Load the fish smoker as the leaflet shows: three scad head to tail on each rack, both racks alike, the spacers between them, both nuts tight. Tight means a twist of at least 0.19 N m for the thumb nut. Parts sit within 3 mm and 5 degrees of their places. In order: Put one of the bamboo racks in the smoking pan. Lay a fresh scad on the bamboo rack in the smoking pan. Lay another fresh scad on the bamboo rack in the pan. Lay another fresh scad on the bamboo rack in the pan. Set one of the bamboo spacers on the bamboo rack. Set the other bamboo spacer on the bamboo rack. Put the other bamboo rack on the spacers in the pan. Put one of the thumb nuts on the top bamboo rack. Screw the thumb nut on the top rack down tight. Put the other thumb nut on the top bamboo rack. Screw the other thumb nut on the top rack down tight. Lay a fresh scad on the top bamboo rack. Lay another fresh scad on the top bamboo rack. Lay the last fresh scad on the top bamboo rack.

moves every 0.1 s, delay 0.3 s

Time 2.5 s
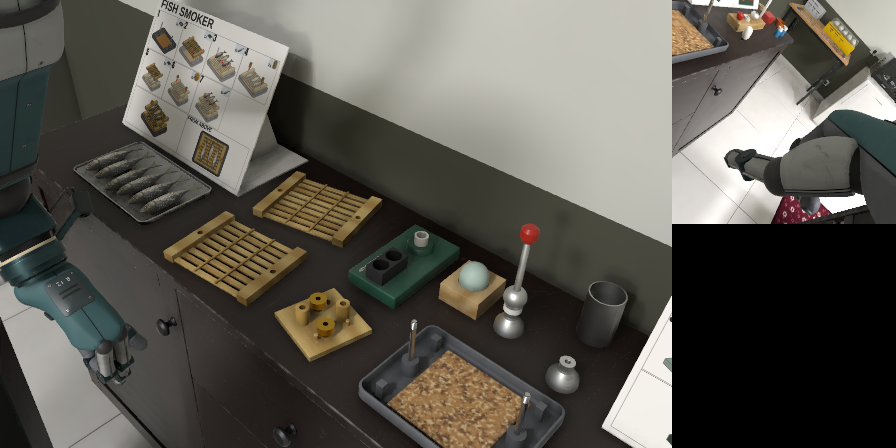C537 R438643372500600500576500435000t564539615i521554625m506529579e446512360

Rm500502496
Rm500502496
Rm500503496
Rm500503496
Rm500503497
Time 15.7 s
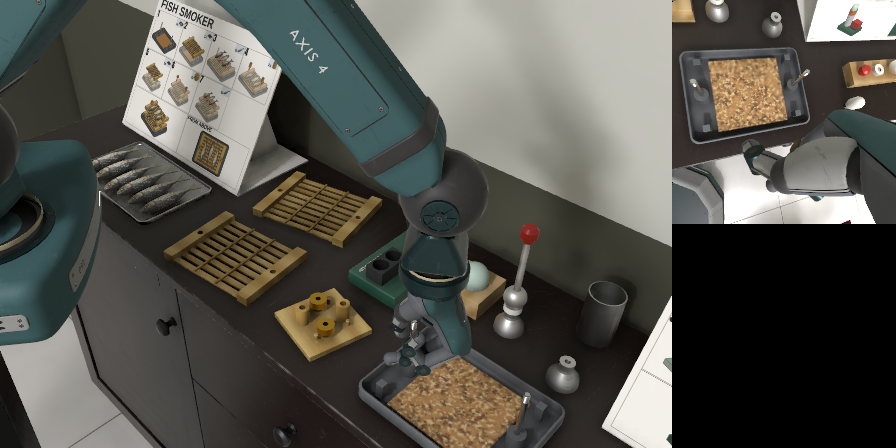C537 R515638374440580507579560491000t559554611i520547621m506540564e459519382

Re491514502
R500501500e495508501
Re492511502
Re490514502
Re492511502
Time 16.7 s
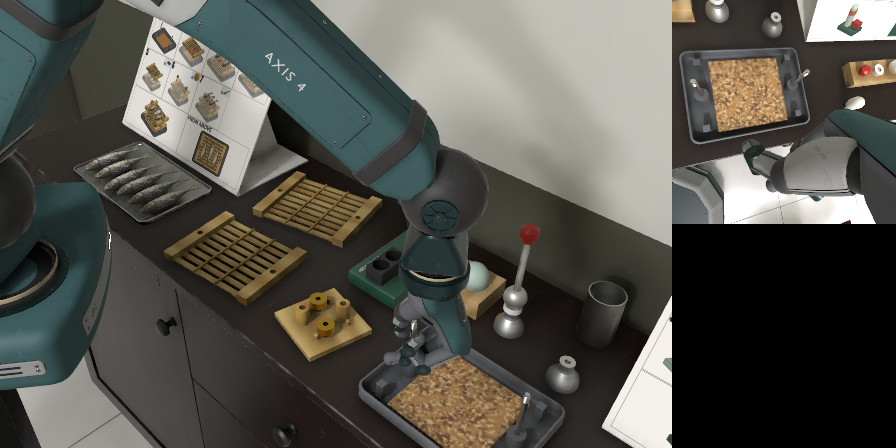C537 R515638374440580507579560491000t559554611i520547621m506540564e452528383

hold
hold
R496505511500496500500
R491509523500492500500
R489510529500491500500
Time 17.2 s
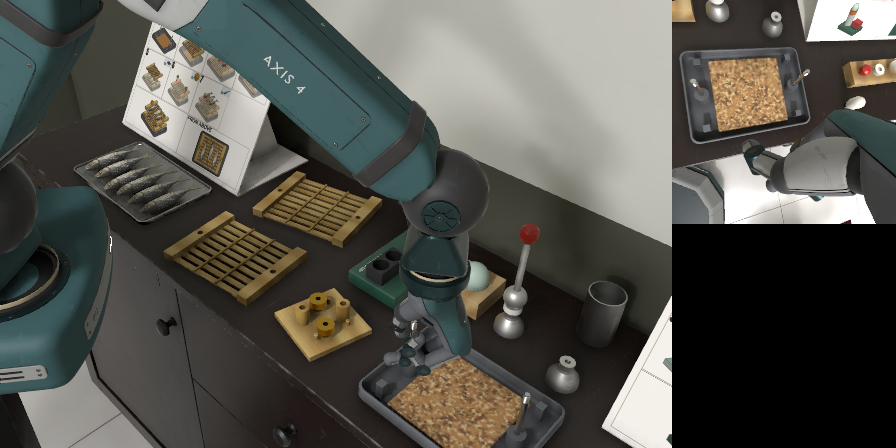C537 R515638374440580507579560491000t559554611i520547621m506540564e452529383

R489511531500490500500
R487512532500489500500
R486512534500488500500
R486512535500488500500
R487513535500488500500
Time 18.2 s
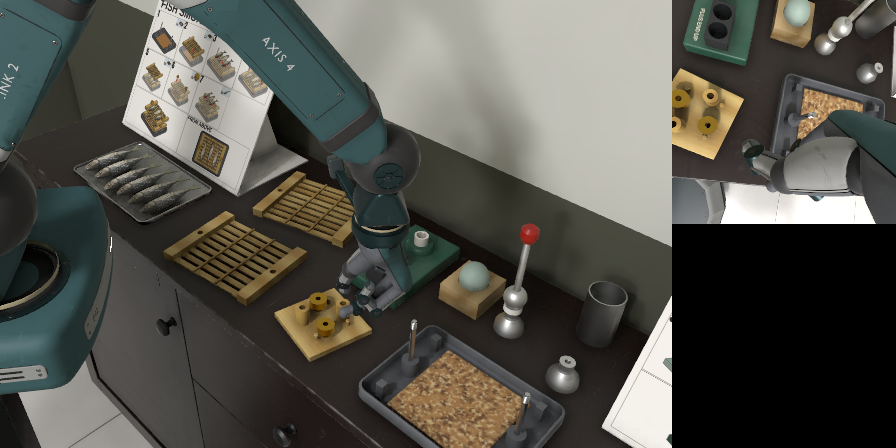C537 R502651407442580483576560523000t559554611i520547621m506540564e450528398

hold
R500500500
R500500500500500500500
R499501502500499500500
R496503512500495500500
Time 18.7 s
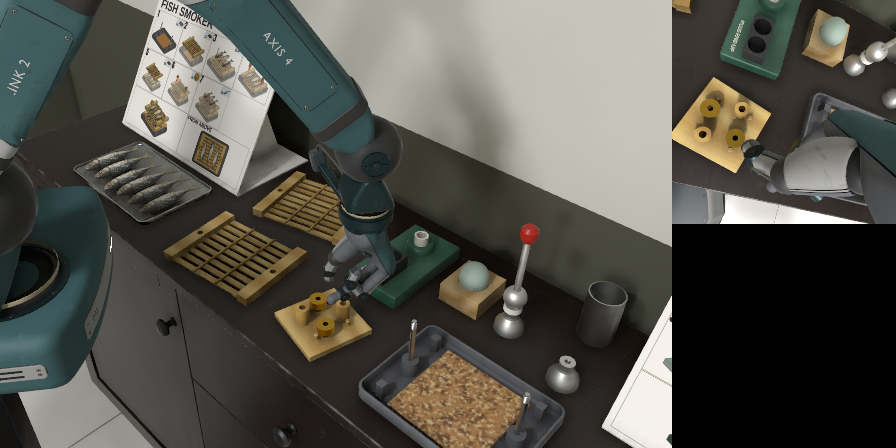C537 R500653413444580478574560529000t559554611i520547621m506540564e451528401

R492506524500490500500
R489509532500487500500
R487510536500485500500
R485511537500484500500
R484511538500484500500
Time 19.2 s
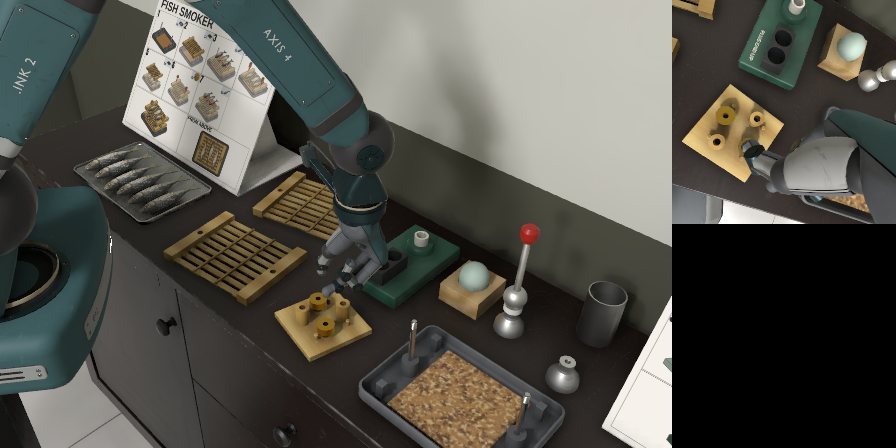C537 R497655422447580471570561538000t559554611i520547621m506540564e451529406

R484511538500485500500
R486510537500486500500
R488508534500487500500
R491506529500488499500
R495504516500493499500
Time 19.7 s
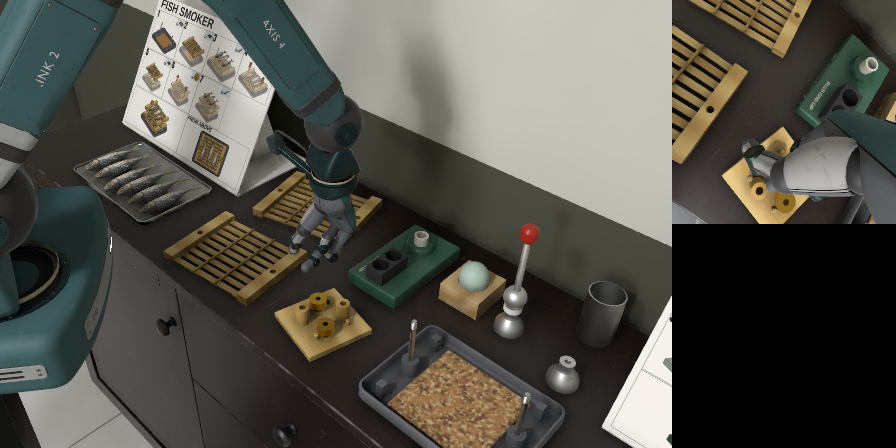C537 R488661442458579456555561557000t559554611i520547621m506540564e450532418

R498501505
R500500500500500500500
hold
Rt496500502
Rt499500500
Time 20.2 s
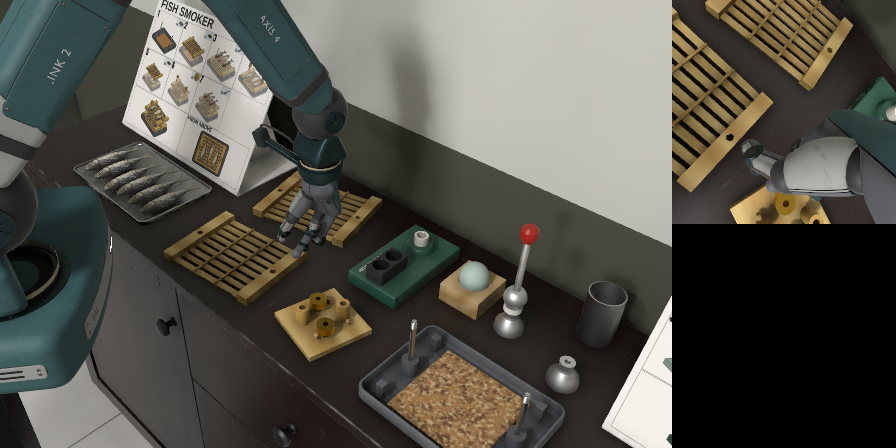C537 R486663450463580452548561563000t559554611i520547621m506540564e450534423

hold
Rt499500500
Rt500500501
Rt500500501
Rt499500500
Rt499500500
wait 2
R497506504
R494513509
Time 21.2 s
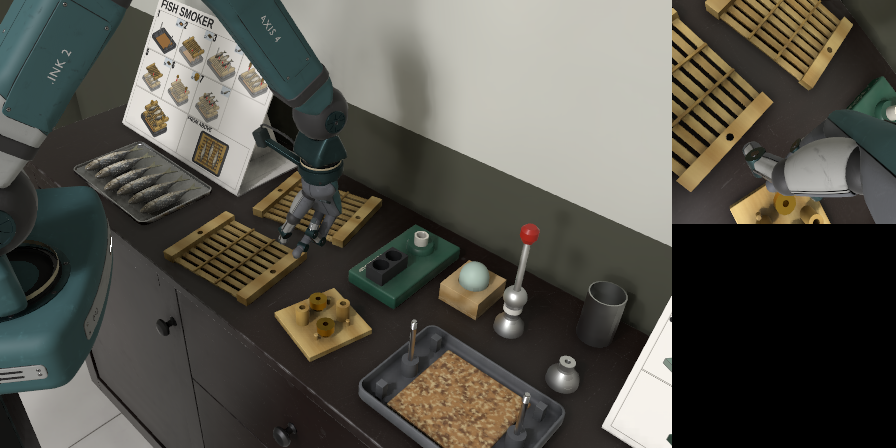C537 R486663450463580452549561563000t556554612i520547621m506540564e450534423

R491517513
R490519514
R492520512
R494521510
R496520508501500499500
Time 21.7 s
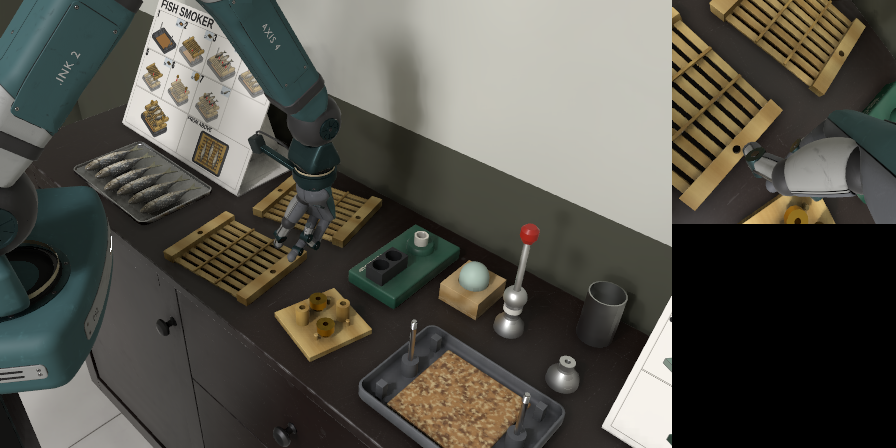C537 R482670455463579452548561563000t556554612i520547621m506540564e452538428

R497518504
R498511501
hold
hold
hold
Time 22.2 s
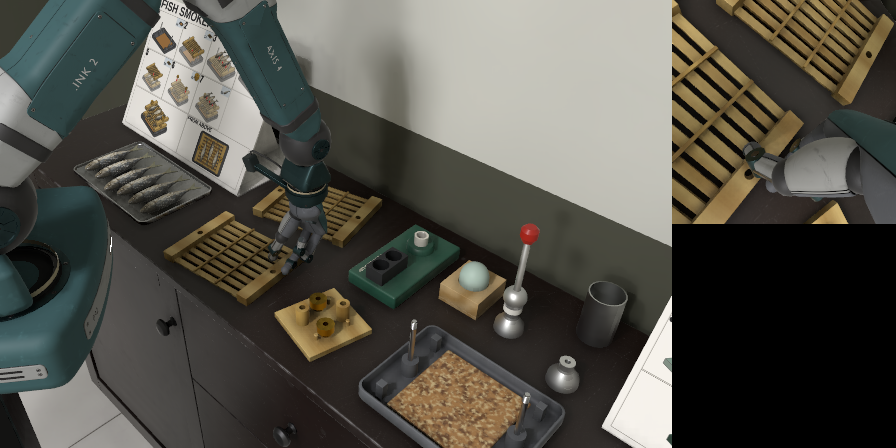C537 R480680459464580452549560563000t556554612i520547621m506540564e455544434

Rt501494503
hold
Rt501494502
Rt501497501
hold
hold
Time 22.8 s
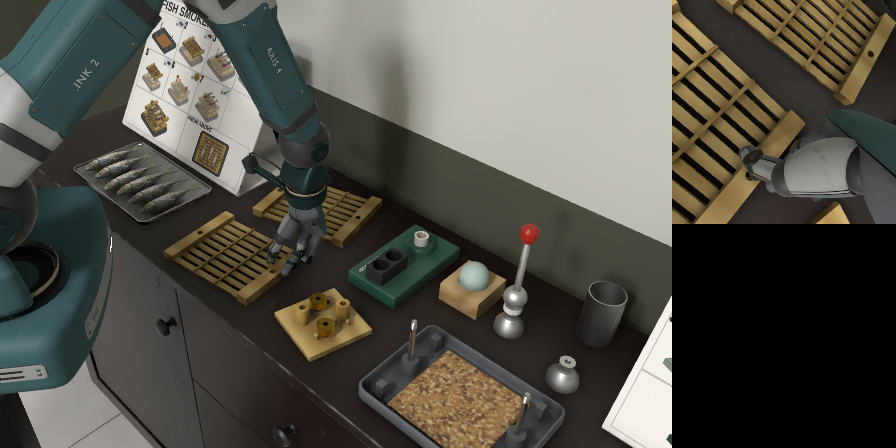C537 R480680459464580452549560563000t557548614i520547621m506540564e455544434

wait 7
Rt500499500
hold
hold
hold
hold
Rt500501500
Rt500497501
Rt501497501
hold
hold
hold
hold
Rt501500500
hold
hold
Rt501500499
hold
hold
Rt501500500
hold
Rt501500500
hold
hold
hold
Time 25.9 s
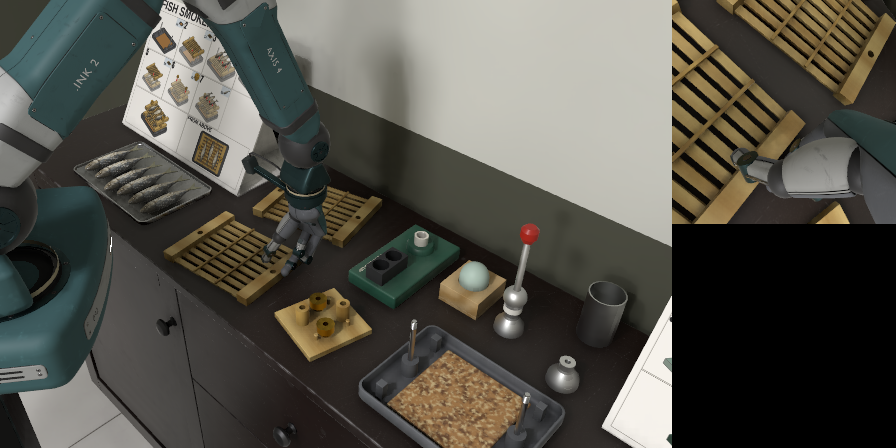C537 R480680459464580452549560563000t562543615i520547621m506540564e455544434

Rt501500500
hold
hold
hold
Rt501499499
hold
hold
Rt500501500
Rt500501500
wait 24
R501502500
R501504500
R501505500
R501506500500499501500
R501505500
R501504500
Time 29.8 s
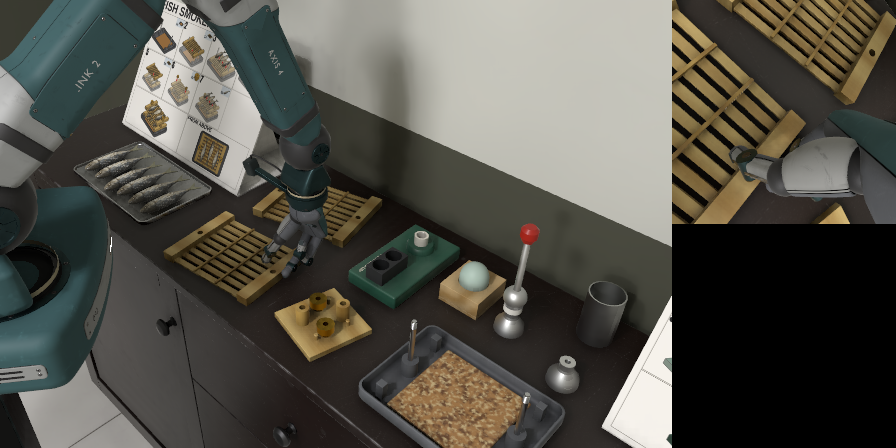C537 R481681459464580452549560563000t563543614i520547621m506540564e455545434

R500503500500500500500
R500501500
hold
hold
Rt492507500
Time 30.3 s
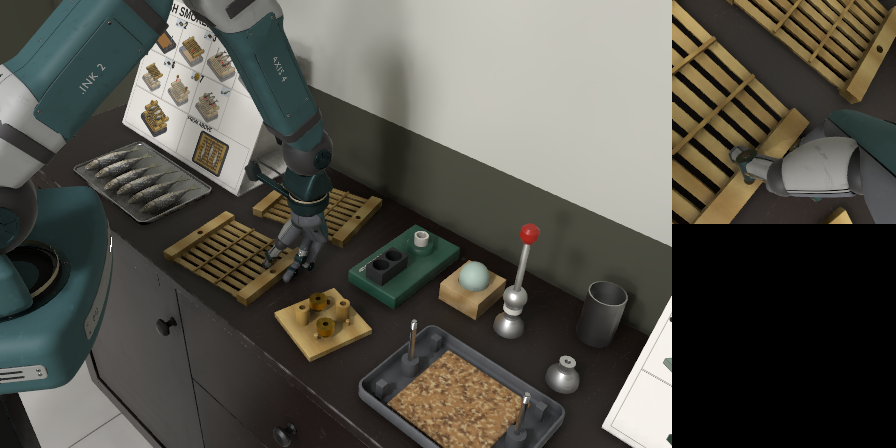C537 R481683459464580451548561564000t563543614i520547621m506540564e457547435

hold
hold
Rt499504498i501500500
Rt499503499
Rt500501499
Rt500499500
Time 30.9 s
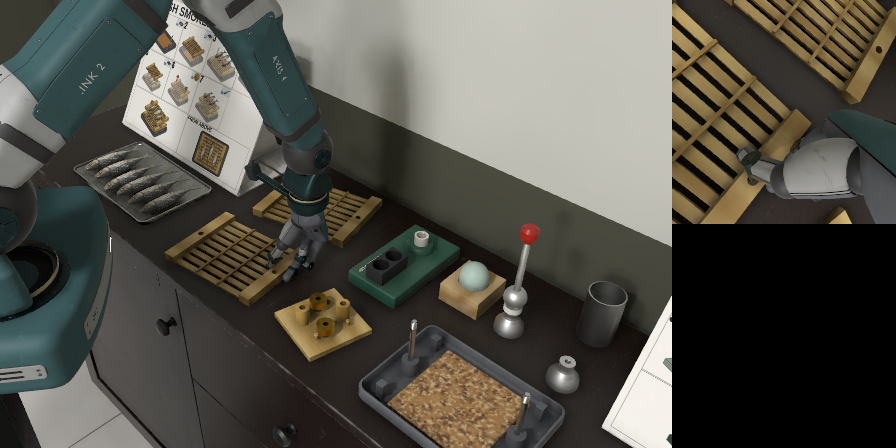C537 R481683459464580452548560564000t558548613i521547621m506540564e456547435

Rt500498500i500501501
Rt500497500
hold
Rt498508497i500500499
Rt497512496i499500499
Rt487512500i499500499
Rt481509502
Rt483504503i500502501
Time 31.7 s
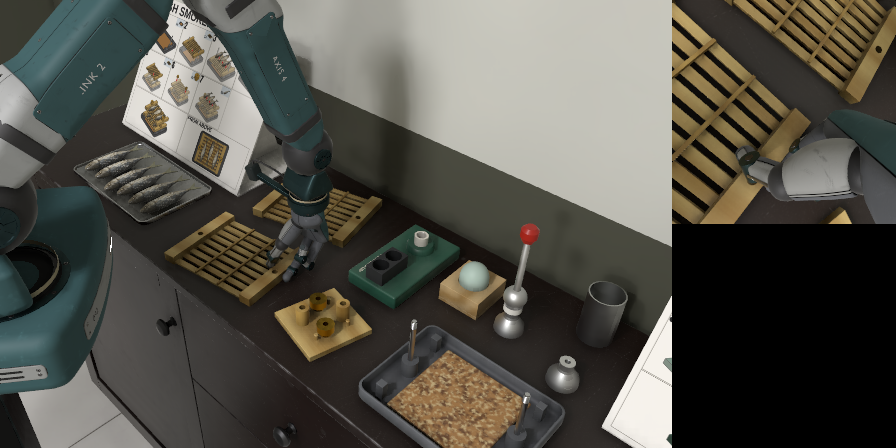C537 R481683459464580452548560564000t558551611i521546621m506540564e456547435

R501502499t486500503i501502502
Rt490496504i502503503
R501502498t492492505
Rt493490505i502505503
hold
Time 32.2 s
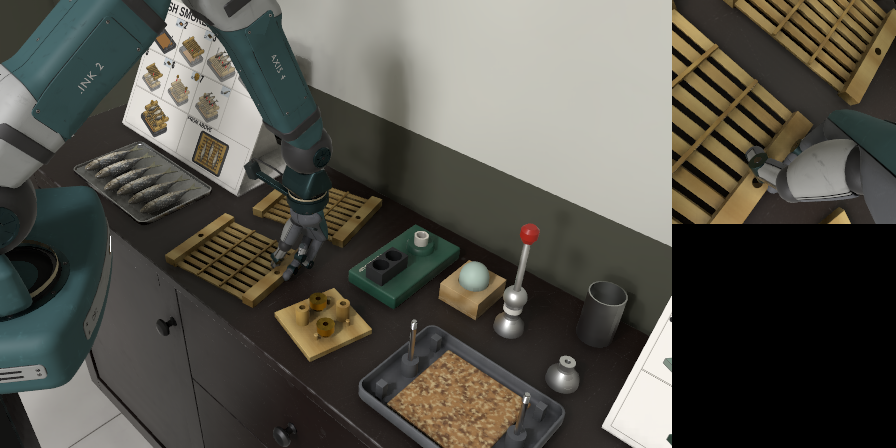C537 R481683459464580452548560564000t552552613i520546621m506540564e456546435

R499501500
hold
Rt487514499i499504500
Ri499507501
Ri499507501
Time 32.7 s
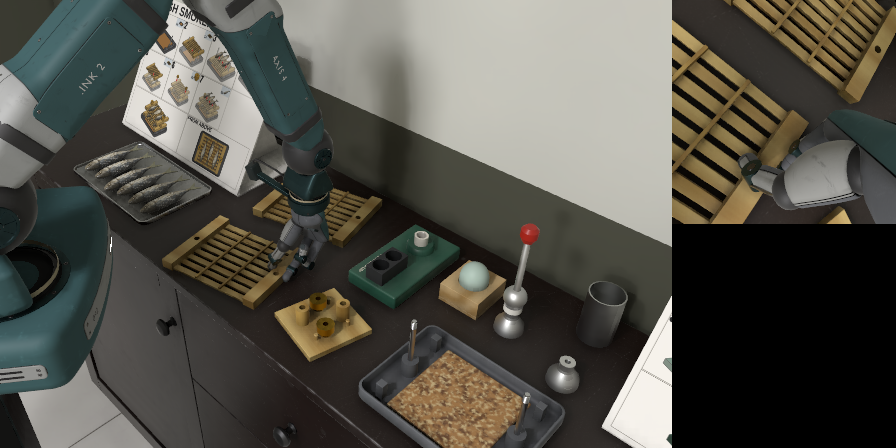C537 R481683459464580452548561563000t553543615i521546622m506540564e456546435

Ri500506501
Ri501504501
Ri502502501
hold
hold
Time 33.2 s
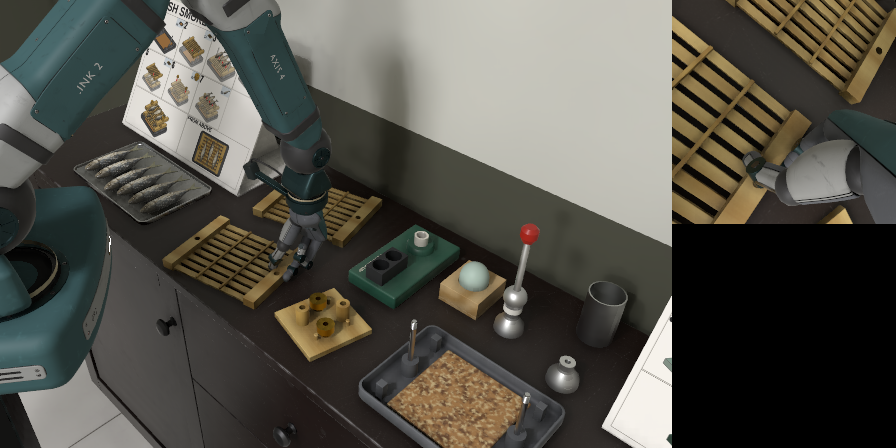C537 R480682458464580451548561564000t551549615i520550621m506540564e456546435

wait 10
R501501501
R501499500
R501497500
R501496500
R500495500
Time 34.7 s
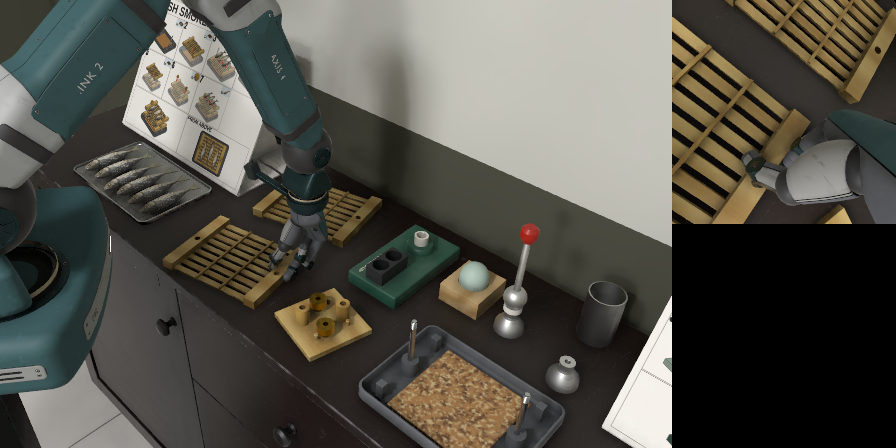C537 R481682458464580452548560564000t552549615i521550622m506540564e456546435

R500494500
R500494500
R500495500i499491498
Ri500492498
hold
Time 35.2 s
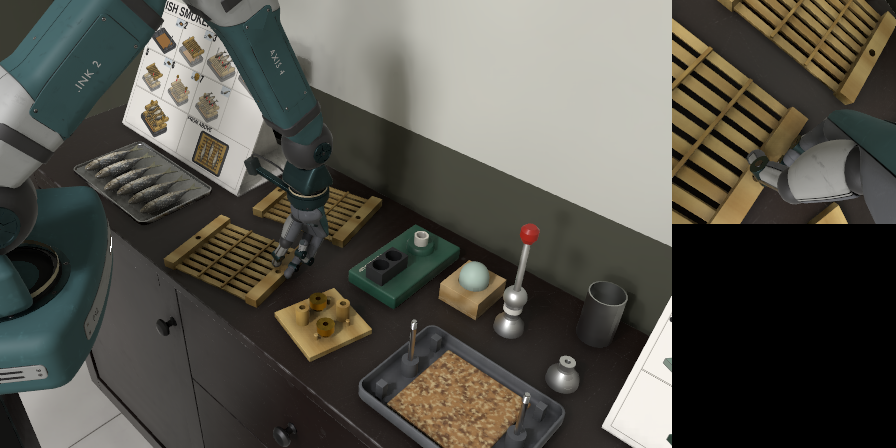C537 R481680458464580452548560564000t548552614i521554623m506540564e455544434

Ri500489496
Ri499488495
Ri499487493
R500501500500499500500
R500503500500497500500
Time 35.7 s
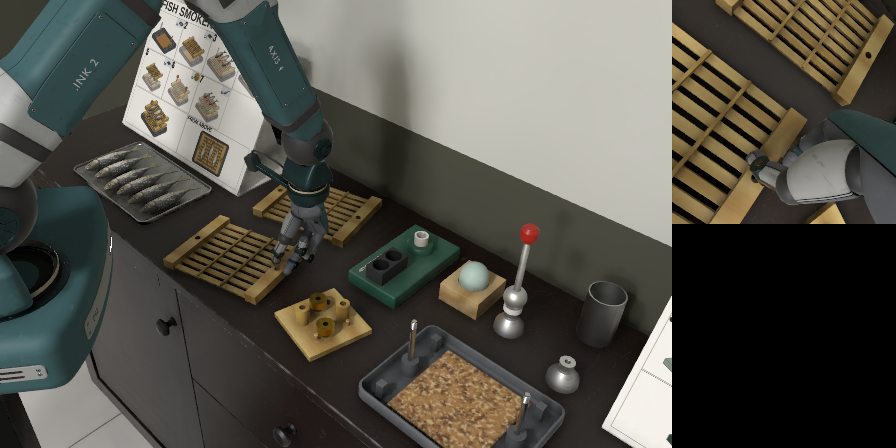C537 R481679459464580452548561564000t549551615i521548622m506540564e455544433

R501503500500496500500i500509504
R501503501500495500500
R501504502500494500500
R502504504500493500500i501503502
R502504505500492500500
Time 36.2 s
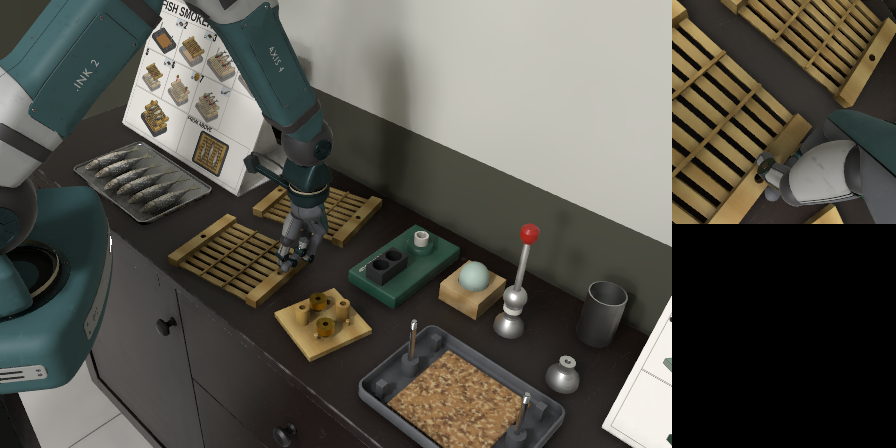C537 R481679459466580450545560566000t541556614i519542618m506540564e455544434

R501504506500491500500
R501503508500490500500
R501503508500490500500
R501502508500490500500
R501502508500490500500
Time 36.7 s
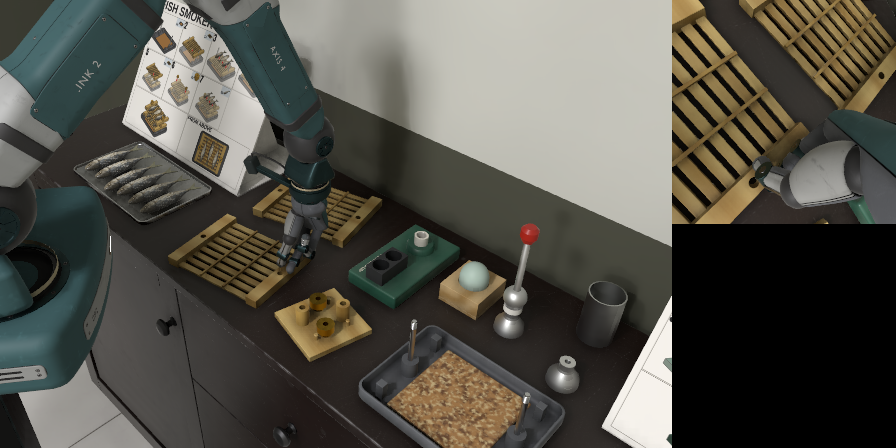C537 R482679461474580445534561572000t540551617i520547621m506540564e455546436

R501502508500490500500
R501502508501490499500t497508497
R500502507501490499500t495508497
R500501507500491500500t496504499i501503501
R499501507500491500500i502505501
